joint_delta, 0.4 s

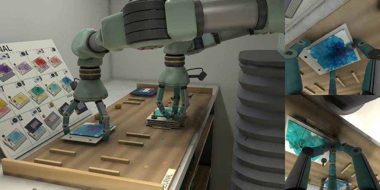R joints 73 6 -83 104 -148 122 143, 396 55 52, 0 0 -100, -1 100 0, 14, tips 0 -15 146, 13 8 146, -14 8 146. L joints 85 26 -99 68 -119 93 -74, 605 189 24, 0 2 -100, 0 -100 -2, 118, tips 0 67 147, 59 -33 146, -59 -33 146. Torso joints 335. Base. Camera 201 937 325, 31 -92 -23, -95 -32 0

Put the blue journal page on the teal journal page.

R498501499502499499501486t500503499i494498498m506497497 L500499499499500500500483t500492501i484508502m516508502 B500500500
